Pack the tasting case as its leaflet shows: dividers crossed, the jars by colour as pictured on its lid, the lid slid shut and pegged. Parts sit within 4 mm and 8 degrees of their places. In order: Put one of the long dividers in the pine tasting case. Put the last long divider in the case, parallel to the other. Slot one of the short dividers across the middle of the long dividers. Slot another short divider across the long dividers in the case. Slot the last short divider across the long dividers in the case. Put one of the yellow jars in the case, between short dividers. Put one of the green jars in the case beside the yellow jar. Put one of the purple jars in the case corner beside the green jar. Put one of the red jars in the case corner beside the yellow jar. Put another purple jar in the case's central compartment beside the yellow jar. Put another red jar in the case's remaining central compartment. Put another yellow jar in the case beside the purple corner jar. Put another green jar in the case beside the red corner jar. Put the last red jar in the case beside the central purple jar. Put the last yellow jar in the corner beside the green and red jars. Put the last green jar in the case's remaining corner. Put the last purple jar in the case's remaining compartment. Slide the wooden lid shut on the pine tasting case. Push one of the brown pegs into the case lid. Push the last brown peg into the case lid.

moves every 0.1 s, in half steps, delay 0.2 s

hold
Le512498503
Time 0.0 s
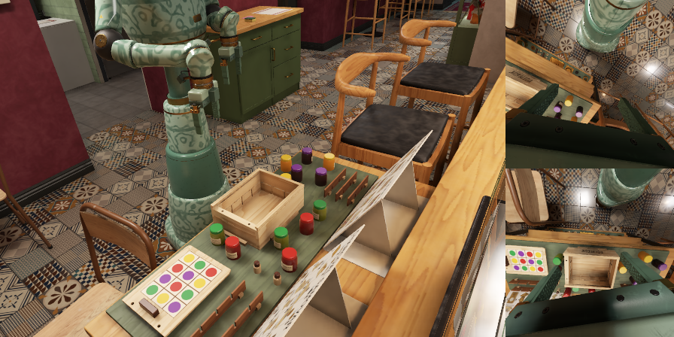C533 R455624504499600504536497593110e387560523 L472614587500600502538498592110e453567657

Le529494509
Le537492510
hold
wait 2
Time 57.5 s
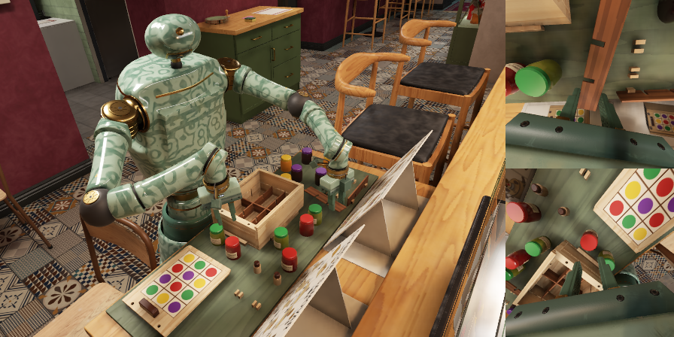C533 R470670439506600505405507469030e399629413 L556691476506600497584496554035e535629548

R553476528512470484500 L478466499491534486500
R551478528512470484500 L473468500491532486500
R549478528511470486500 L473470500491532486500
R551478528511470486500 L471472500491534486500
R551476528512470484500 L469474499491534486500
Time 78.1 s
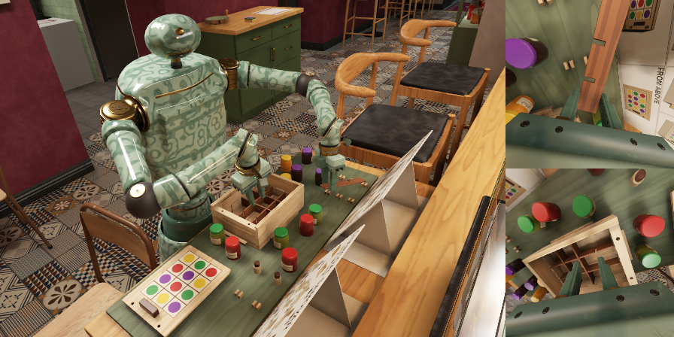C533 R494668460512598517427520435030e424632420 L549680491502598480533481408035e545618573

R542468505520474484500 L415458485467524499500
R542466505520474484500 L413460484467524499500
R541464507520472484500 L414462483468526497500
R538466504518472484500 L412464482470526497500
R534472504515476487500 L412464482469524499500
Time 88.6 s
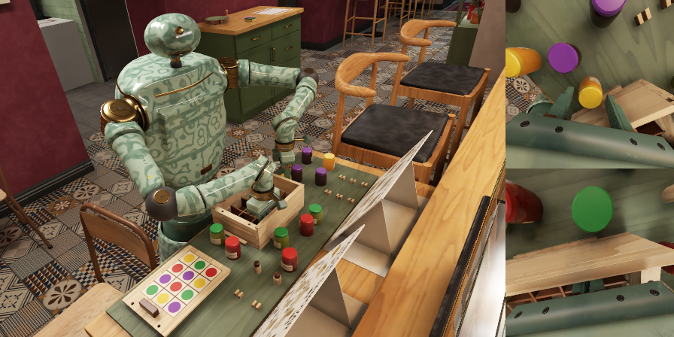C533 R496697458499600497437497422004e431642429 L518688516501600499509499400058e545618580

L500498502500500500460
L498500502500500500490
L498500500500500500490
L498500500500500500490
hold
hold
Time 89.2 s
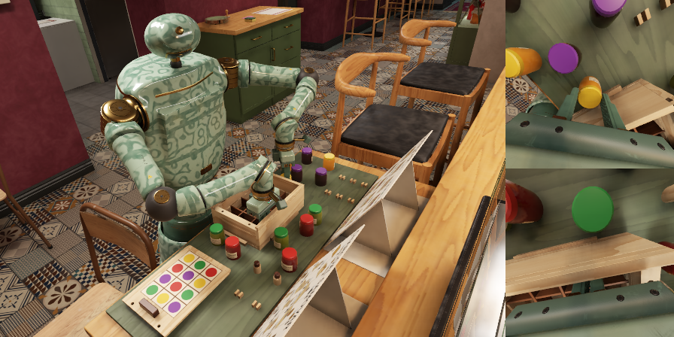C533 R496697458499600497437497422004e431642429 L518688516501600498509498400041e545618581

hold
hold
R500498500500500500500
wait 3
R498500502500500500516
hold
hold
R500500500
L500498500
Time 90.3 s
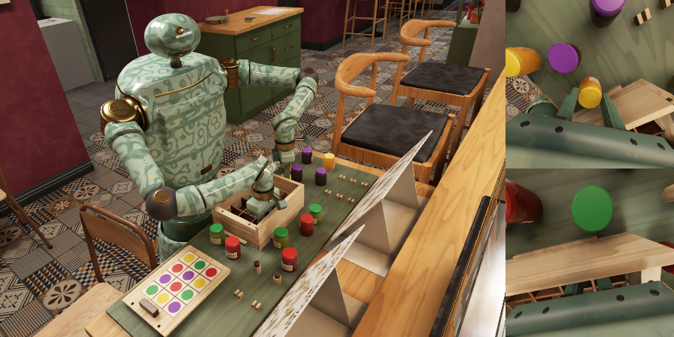C533 R496697458498600497437497422020e431642429 L518688516501600498509498400041e545618581

L500474500
L498440500
R500496500 L498414500500504500500
R500494500 L498406500500510500500
R500474500 L496410491502520500500
R498448502 L493418476502528500500
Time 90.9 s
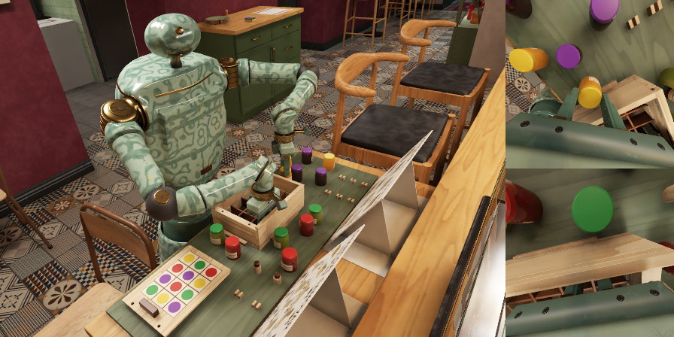C533 R497697458498600497437497422020e431642429 L518677516501600498508498400041e546611581

R494438499498496498500 L489434459500534500500
R490438498498490498500 L485448441500538500500
R473448494499482496500 L483468431500538500500
R451456489498472491538 L480480424498538500500
R436466483498466491500 L479494421498536500500
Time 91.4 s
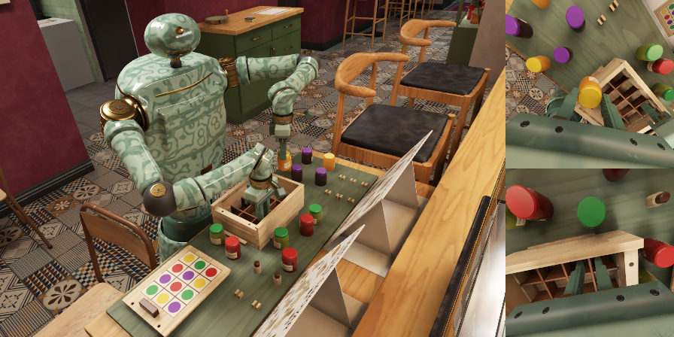C533 R495683458501600496441497419020e430633424 L516657506500600499478499403041e545599569

R432472483498464491500 L479504421498536500500
R430480482498464491500 L480514424498536500500
R430486484498464491500 L482520426498534500500
R428492484497464493500 L485522441498528500500
R426498483497464493500 L488522460498522500500
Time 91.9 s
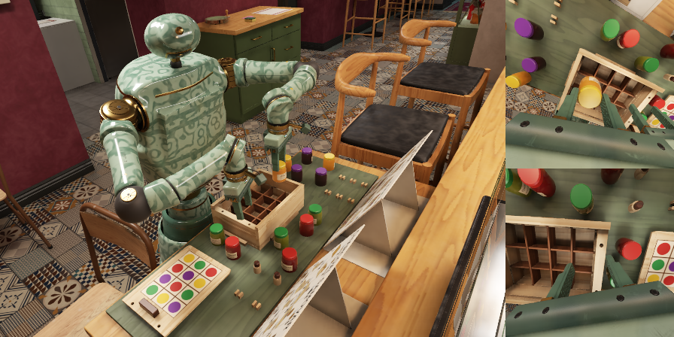C533 R481676454510599496466499406058e415632417 L511657487499600499449498414041e540603552

R428510484498464491500e402518496 L494516480498512498500
R434522485498466491500
R451532489497470493500
R472536496497476493500
R488528499499484496500
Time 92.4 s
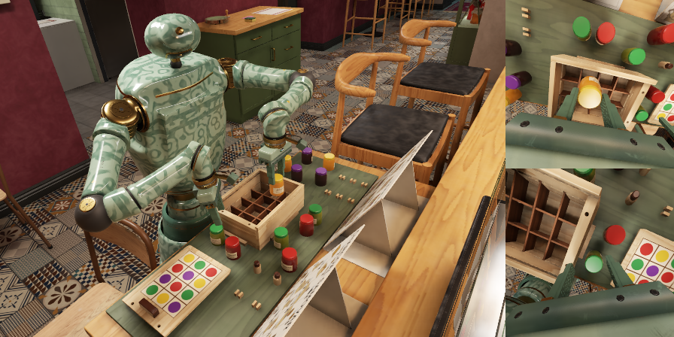C533 R461678450520598498501498400058e386636415 L509662477500600498436498423041e536608544

hold
hold
hold
hold
hold
R502500502
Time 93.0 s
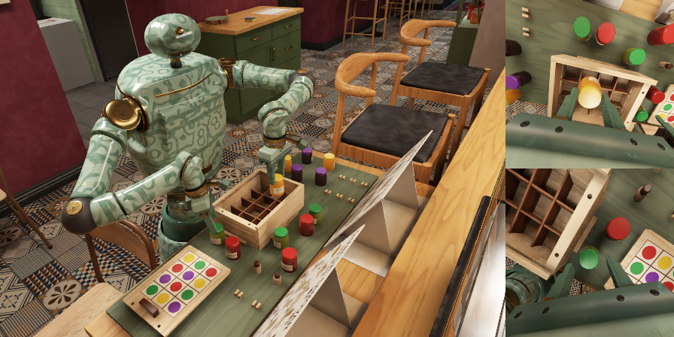C533 R459682450523597500511497401058e382638416 L509662478500600498436498423041e536608544

hold
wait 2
L500526500
R500500500 L502554500
R500510502 L502568500
R500520502 L500566500
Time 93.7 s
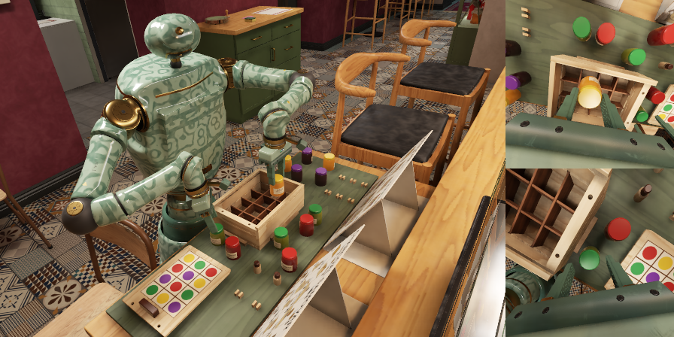C533 R459682450523597500510497401058e383638416 L509664477500600498436498423041e536609544

R500526502 L498560500
R500526502 L498552500
R500518502 L500544500
R500510500 L500534502
R500504500 L500518502
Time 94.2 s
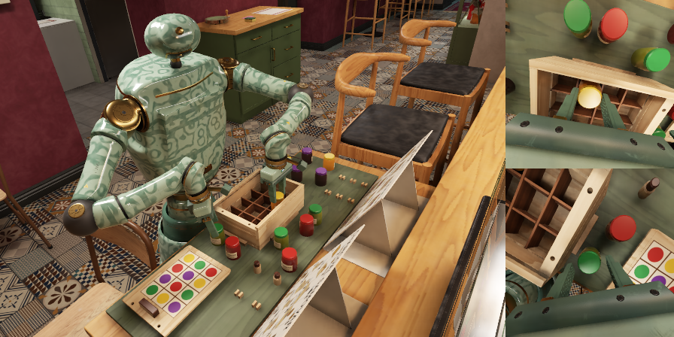C533 R459688450523597500510498401058e382641418 L509682477500600498436499423041e534622544

L500506502
hold
R500500502500500500460 L500500502500500500514
R500500502500500500460 L500500500500500500505
R500500500498500500460
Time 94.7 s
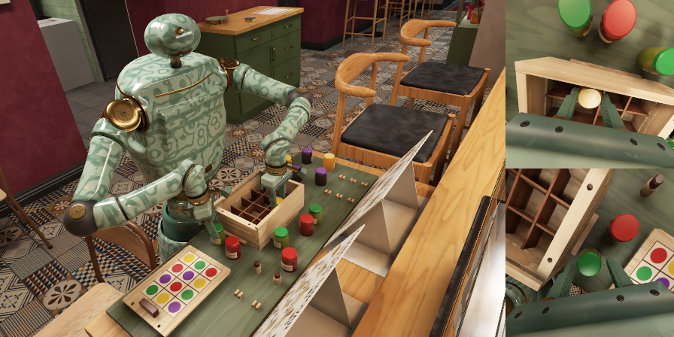C533 R459689450523597500510497401058e382641418 L509686477500600498436498423041e534624544

R500500500498500500490
R500500500500500500490
R500500500500500500490
hold
hold
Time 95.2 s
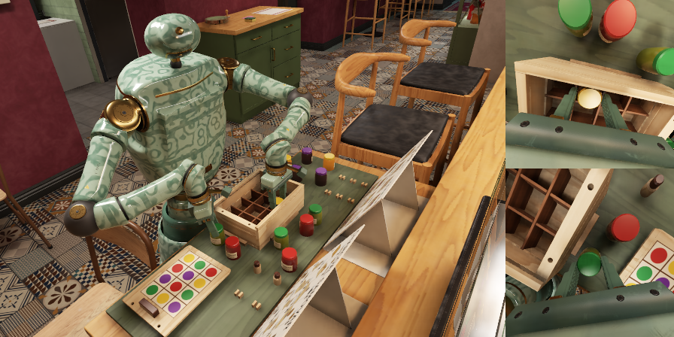C533 R459689450523597500510497401041e382641418 L509686477500600498436498423046e534624544

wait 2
R498464500 L500472502
R498428502 L503446505498500500512
R501406504 L518440520497500497500
R509400506 L534454540497500495500
R534408514 L552470559497500495500
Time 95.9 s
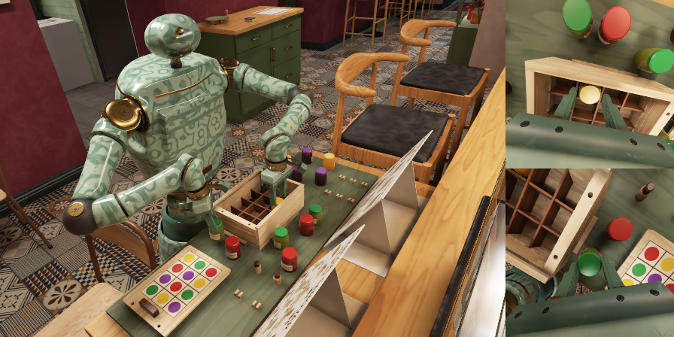C533 R459680450523597499510497401041e384635415 L510679478500600497436498423058e537619546

R562424524 L564484570495500495500
R583446531 L571494576495500493500
R594464536 L571500577495500493500
R598482539 L569504577495500493500
R596494538 L569508577495500493500
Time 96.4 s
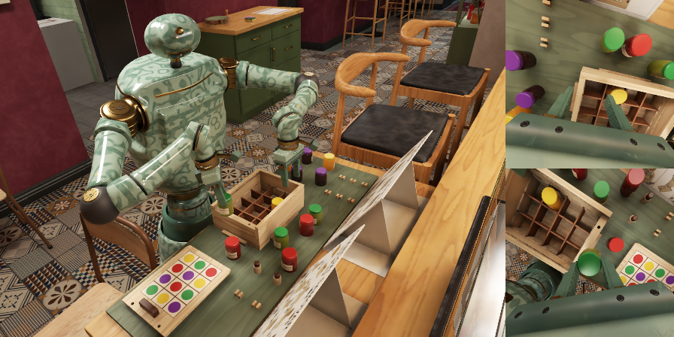C533 R471661454522597499510497401041e403627412 L524673493505600493436498423058e543616563

R589504534e585516540 L569512575495500493500
R577510530500500498500 L566516572495500493500
R556518523 L561520567495500493500
R536522514 L552522559495500493500
R515514505 L537522543
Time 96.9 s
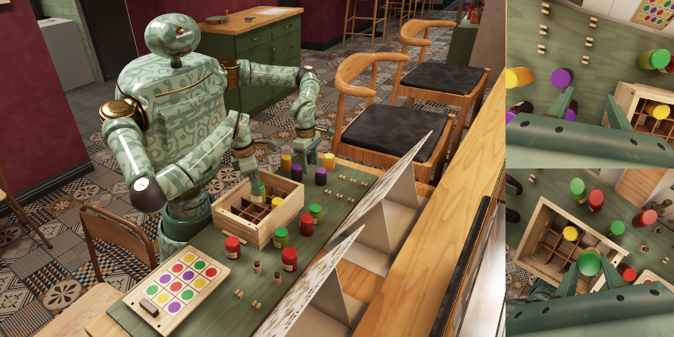C533 R495660463522598500511497401041e428627421 L542676513511599488436498424058e545619589

L523520526499500496500
L511512513
hold
hold
hold
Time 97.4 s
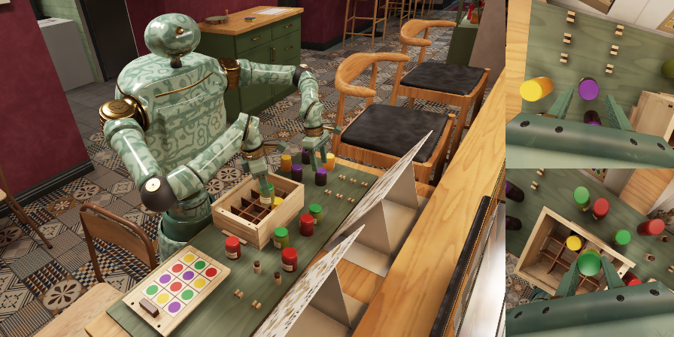C533 R500663465522597500511497401041e432630424 L552681523515598486435499424058e542621601

hold
L498498500
hold
R498498500
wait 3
R500526502
R500554502 L500500500
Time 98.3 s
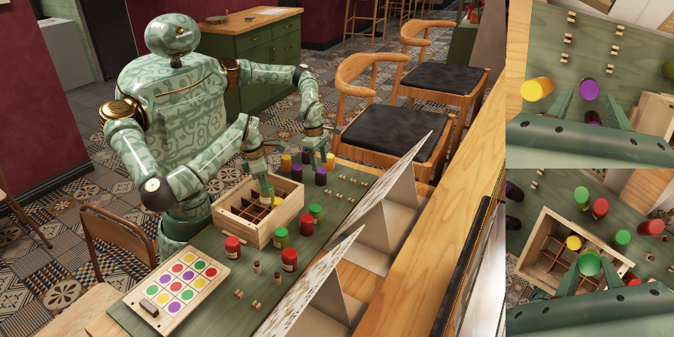C533 R500663465522597500511497401041e432630424 L552681523515598486435499424058e542621601

R500566500 L500512500
R498564500 L500522500
R498560500 L500526502
R498554500 L500524502
R500544500 L498518500
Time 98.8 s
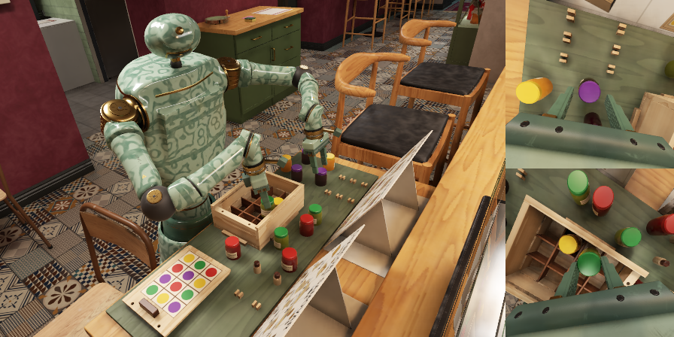C533 R500680465522598500511497401041e428642427 L552685523515598486435499424058e542623601

R498534502e489530514 L498512500
R498518502
L500500502
hold
R500502500500500500514 L500500500498500500460
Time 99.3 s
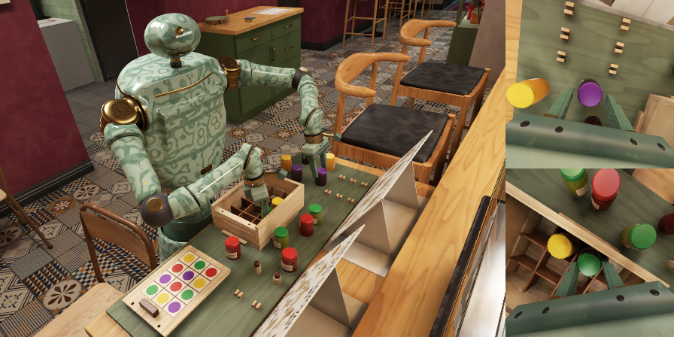C533 R500687465523597500511497401041e426647430 L552688523515598486435499424058e542624601

R500502500500500500505 L500500500498500500460
L500498500500500500460
R500500500 L500498500502500500490
L500498500500500500490
L500500502500500500490
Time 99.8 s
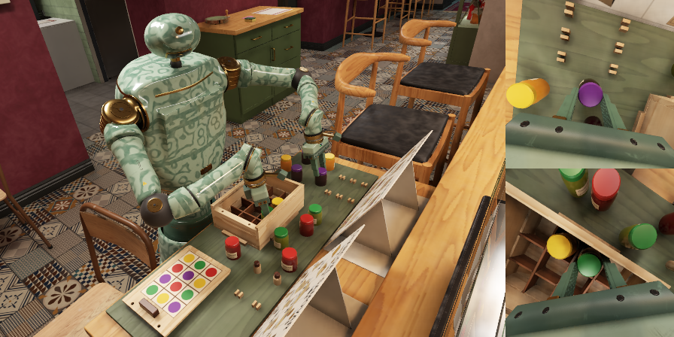C533 R500688465522597500510497401046e426648430 L552688522515598485435499424041e542624601

hold
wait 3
R500468500 L495464495500506500500
R500436500 L487428487500514500500
R499428496 L472410469500520500500
R498440489500500500512 L459416454500522500500
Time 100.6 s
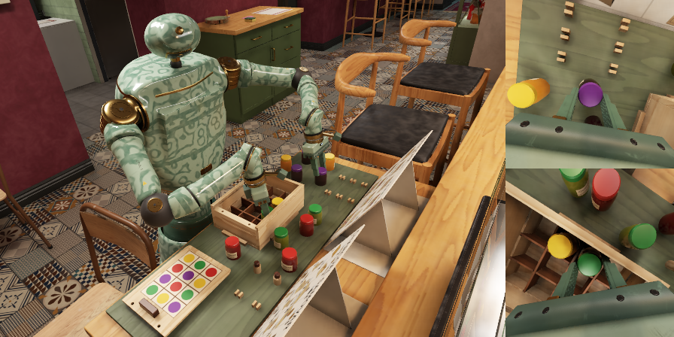C533 R500683465523597500511497401046e427643428 L552683522515598484433498426041e542621601

R500458463 L448428439500524500500
R502472435 L440442431500524500500
R503486413 L433454423500524500500
R502496400 L430464421500524500500
R503502398 L427472422500524500500
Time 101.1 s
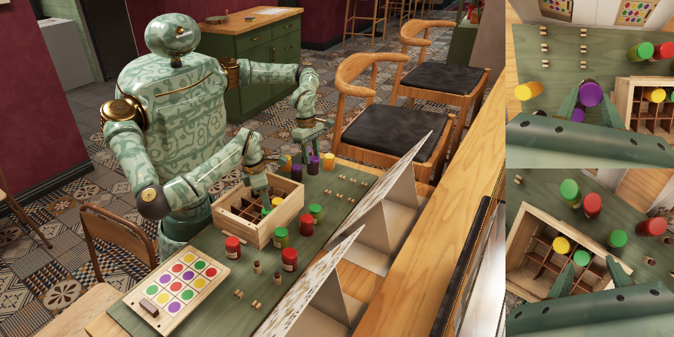C533 R501671455523597500510497401058e425636423 L539665507511598482419499441041e546615584

R503502398 L427478424500524500500
R500506400 L429482424498524500500
R500508400e486508497 L425486422498524502500
R502510408 L426490420498524502500
R504510421 L428496420500524500500
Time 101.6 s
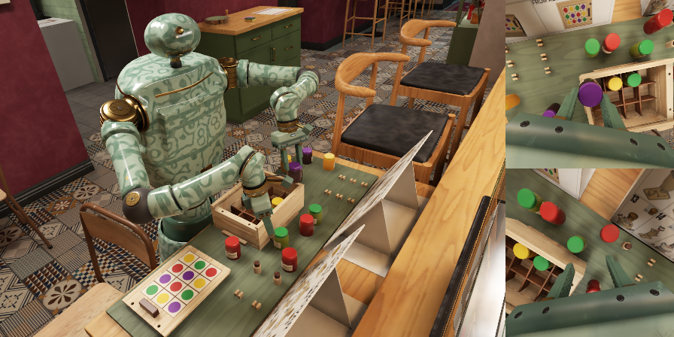C533 R501672428522597500511498401058e419636420 L520659486507598480408499461041e543612560

R505504442 L427500422498522500500
R503502462 L427502422498522500500
R500500482 L434506428498522500500
L440510437498520502500
L457514453498514502500
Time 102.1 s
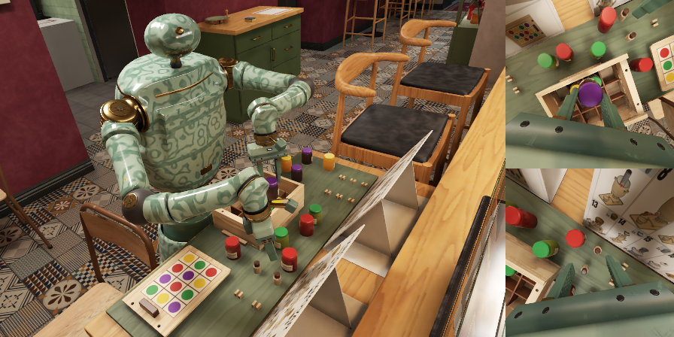C533 R502674411522597500511498401058e419636420 L500659465503598480402499481041e531613536

L472514469498510500500
L487510487498506500500
hold
hold
hold
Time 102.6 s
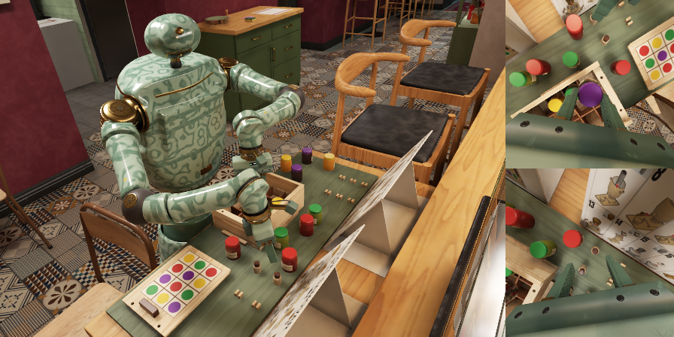C533 R502674411523597500510497401058e419636420 L492662455500598479400499491041e525616529

L500528500
L498556500
L498566500
L498562502
L499560504
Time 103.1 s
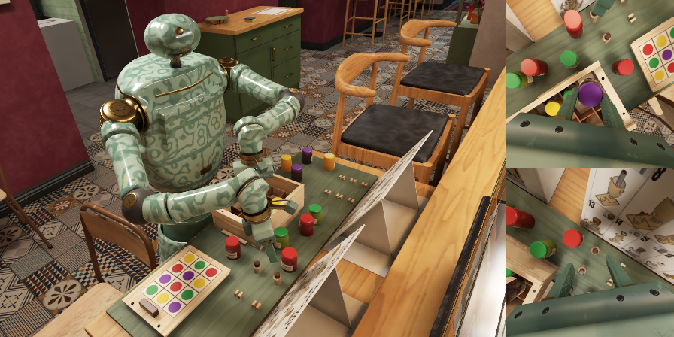C533 R502674411523597500510497401058e419636420 L492668455500598479400498491041e525620530

L500554502
L500546500
L500534500500500500514
L500518502500500500505
hold
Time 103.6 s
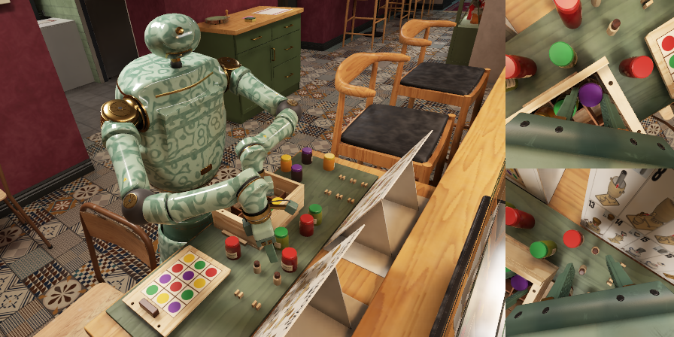C533 R502674411523597500510497401058e419636420 L492685455500598479400498491041e522631531

L500502502
hold
hold
hold
L500466500
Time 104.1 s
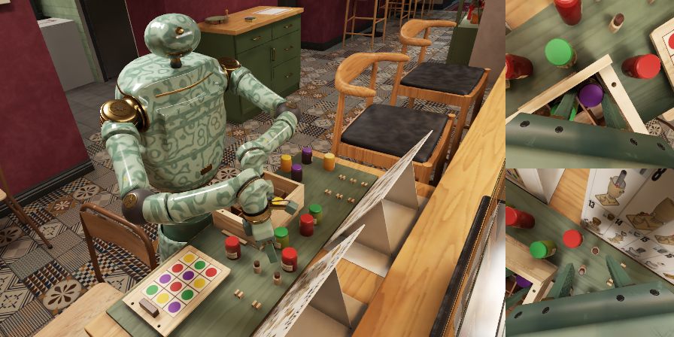C533 R502674411523597500510497401058e419636420 L492686456500598479400498491046e522632532

L502436502
L507434516
R503498505 L516450537502500500512
R518500529 L533464565504500501500
R534502557 L543478590506500501500
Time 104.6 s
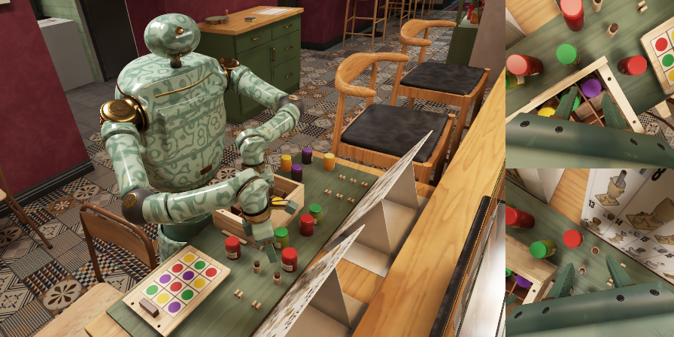C533 R502674411523597500510497401058e420636420 L494674459500598479400498491055e527624534

R548504578500498500500 L550488604508500500500
R550506585 L550496606508500500500
R552506588 L550500606508500502500
R552508588 L550500606508500502500
R554508588 L549500608508500502500
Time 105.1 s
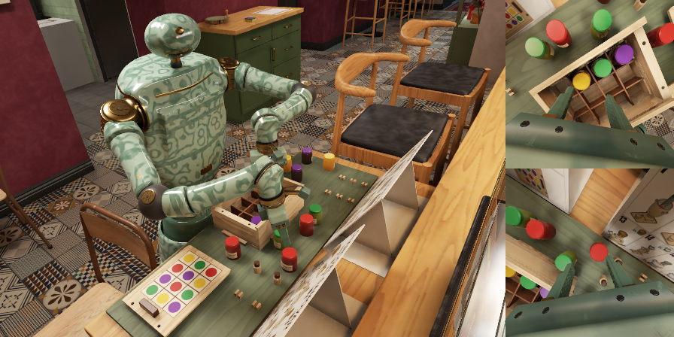C533 R513676428522597500511497401058e428637425 L505671482500599483400499491058e538621551

R551510583 L548504605508500500500
R546516578 L550506606508500500500
R538518566 L551506608508500502500
R526520547 L552508606508500502500
R516518528 L550510604508500500500
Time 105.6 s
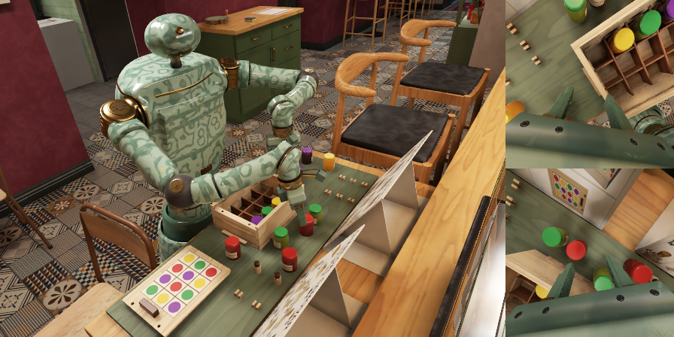C533 R527680451522598500511497401058e445638438 L520672512499599489400498491058e545619586

R507512514 L550510604508500500500
L552510604506500499500
L550514604506500501500
L549516601508500502500
L548518597508500500500
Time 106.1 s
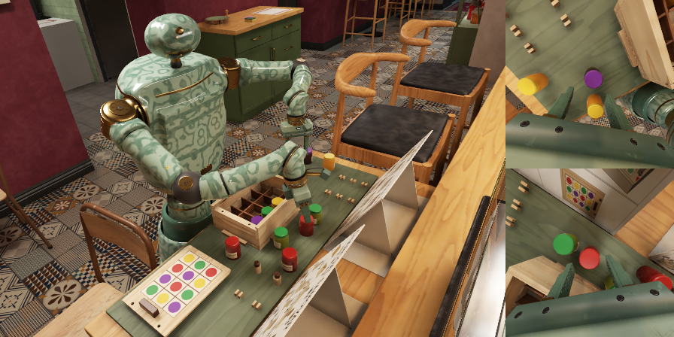C533 R530682455523597500511497401058e447639441 L533674537499600494400498491058e540617609

L544520588506500499500
L532520569504500499500
L519518543
L510510521502500500500
L503504507502500500500
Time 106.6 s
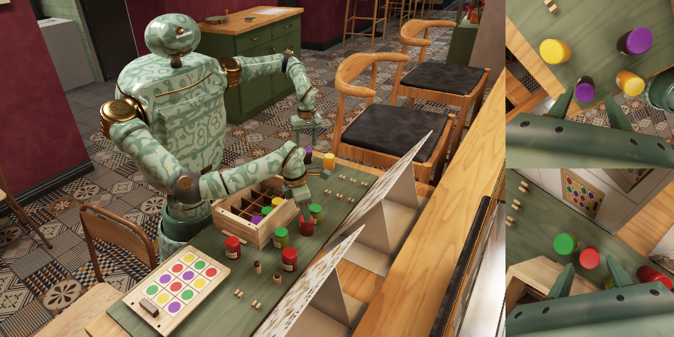C533 R530682455523597500511497401058e447639441 L544680559498600498400498491058e530613629

hold
hold
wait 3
L498498498
hold
hold
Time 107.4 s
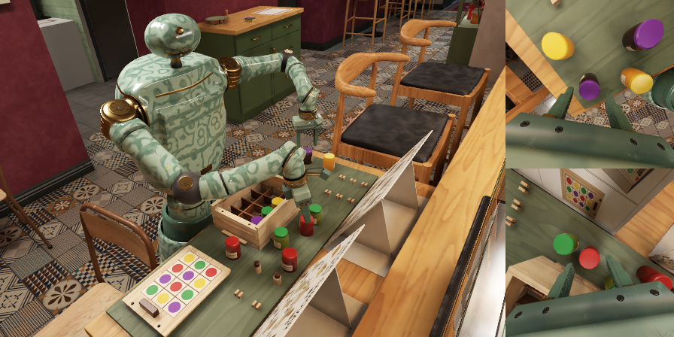C533 R530682455523597500511497401058e447639441 L545681560498600499400498491058e529613630

hold
R500510502
R500522502
R500528502
R500526502
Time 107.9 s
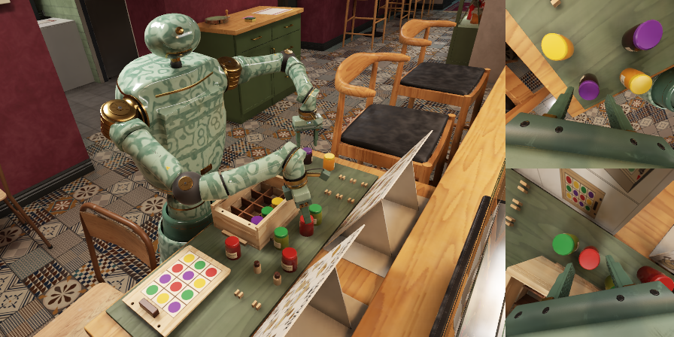C533 R530685455523597500511497401058e446640442 L545681560498600499400498491058e529613630

R498520502
R498510500
R500504500
hold
hold
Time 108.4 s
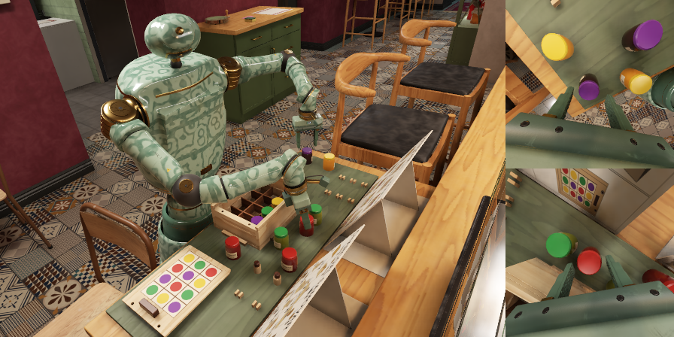C533 R530689455523597500511497401058e446642442 L545681560498600499400498491058e529613630

R498498500500502500460
R498498500500502500460
R500498500500500500460
R500500500498500500490
R500500500498500500490
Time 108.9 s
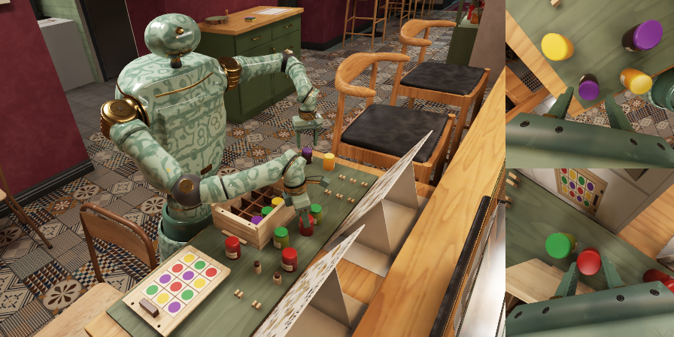C533 R530689455522597500510497401041e446642443 L544681560498600499400498491058e529613630

R500500500500500500490
hold
hold
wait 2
R498468500
R498436500
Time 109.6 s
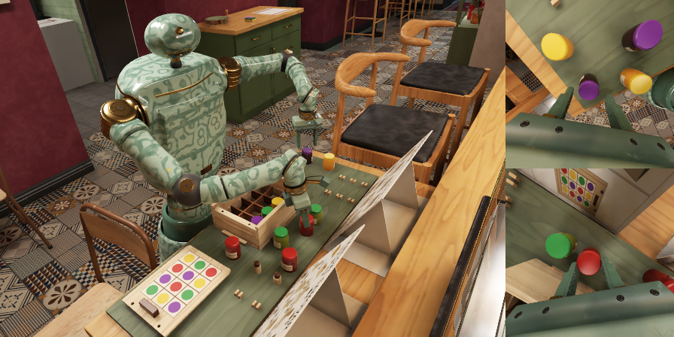C533 R530689455522597500510497401041e446642443 L544681560498600499400498491058e529613630

R498420500
R497422503
R492430519
R484440535
R477448558
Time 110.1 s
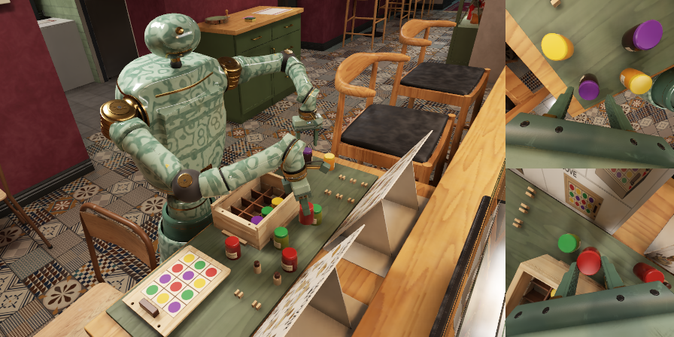C533 R529673456523597499510497401041e448634439 L545681560498600499400498491058e529613630

R468452577
R464460586
R464470588
R467486583
R472498571
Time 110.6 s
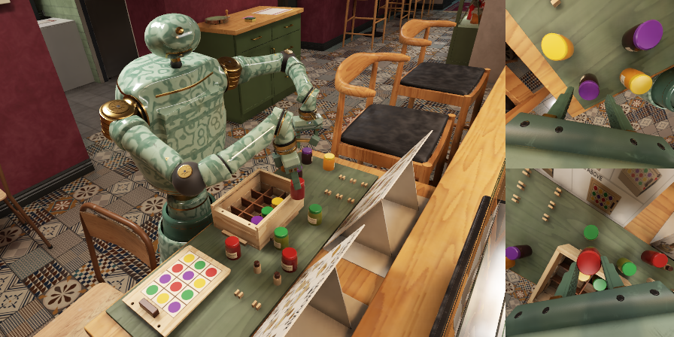C533 R523662471523597499510496401041e449629438 L545681560498600499400498491058e529613630

R481510547
R490518526e501520513
R495514511
hold
hold
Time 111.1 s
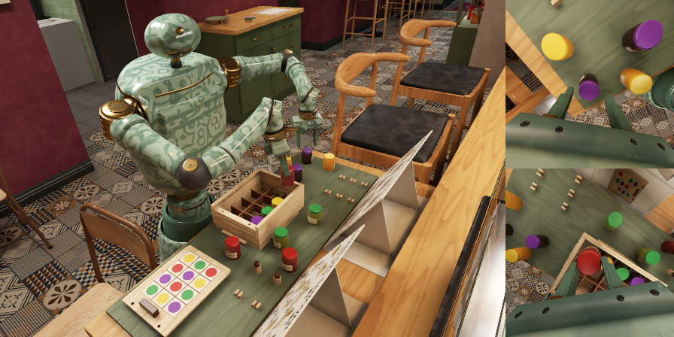C533 R517663487522597499510497401041e452630442 L545681560498600499400498491058e529613630

R498526500
R496554499500498500500 L500502502
R496568499 L500512500
R498566500 L500520500
R500560500 L500526502
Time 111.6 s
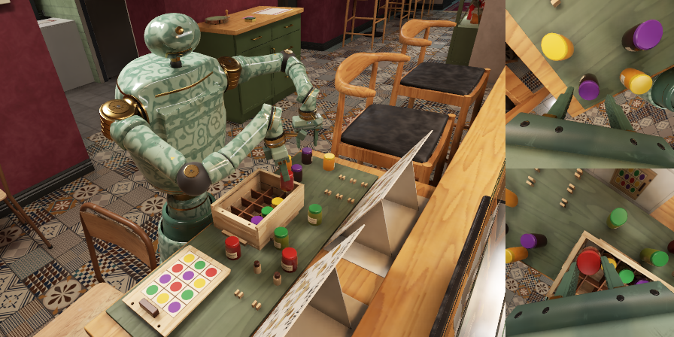C533 R517669487522598500511497401041e450634442 L545681560498600499400498491058e529613630

R500552500 L500526502
R498544500 L500520502
R498538500 L500512500
R498520500
hold
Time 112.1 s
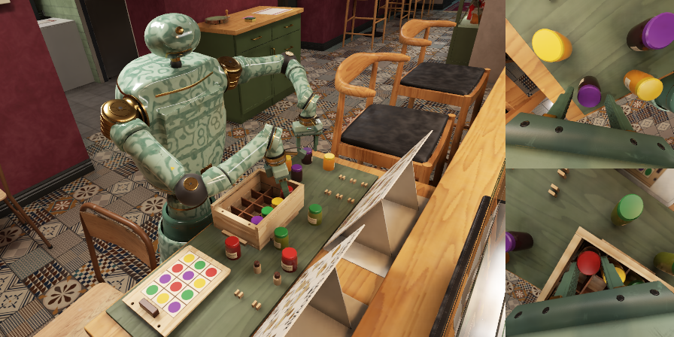C533 R517685487522597500511497401041e447644445 L545687560498600499400498491058e530615629

hold
R498500500500500500514 L498498500500500500460
R498500500500500500505 L498500500500500500460
R500500502 L498500500500500500460
hold
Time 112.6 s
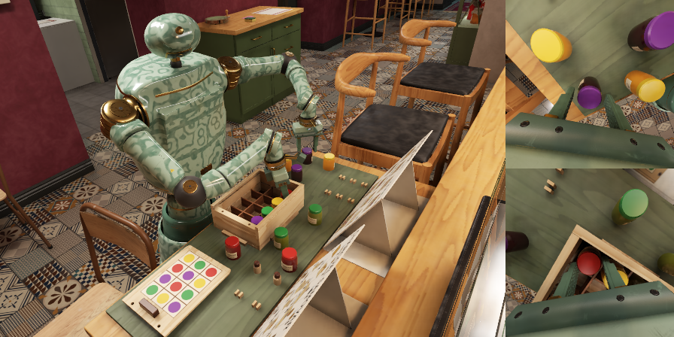C533 R517687487523597500511497401055e446646445 L545688560498600499400498491041e530615629

hold
hold
R498466500 L494468492500494500500
R498436500 L488436481500486500500
R499428496500502500500e517460489 L474426459500480500500
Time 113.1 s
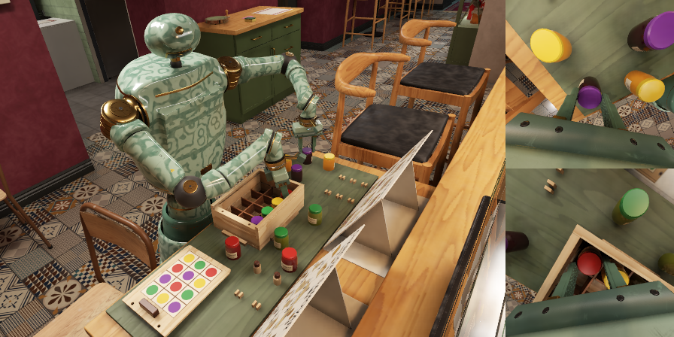C533 R517688487522597500511497401046e446646446 L545688560498600499400498491041e530615629

R499438487502506502512 L462430440500478500500
R499460461503516505500 L457444427500476500500
R497478430503524507500 L453454420500476500500
R496492407502530509500 L450462415500476500500
R496500399502532509500 L450466415500476500500
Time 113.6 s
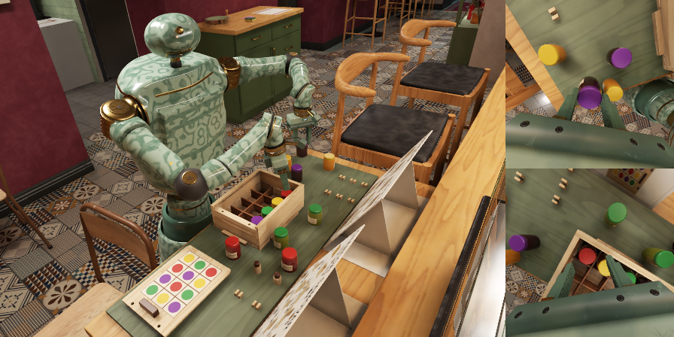C533 R517673483521598499506498400058e448636441 L537671548498600499404498473041e535614621

R495506394502534509500 L448472414500476500500e535482399
R495508394502534509500 L446476414500476500500
R495510396500534508500 L446480414500476500500
R497514397500534508500 L446484414498476502500
R497518397502534509500 L448488412498476502500
